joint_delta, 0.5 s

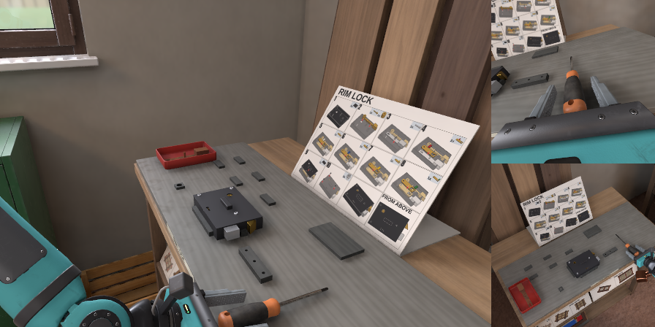R joints 44 -1 130 107 46 51, 632 -336 40, 96 4 -28, 4 -100 0, 66. Camera 464 -708 478, 37 84 -41, 92 -40 0

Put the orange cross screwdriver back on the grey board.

R471481426102401881503
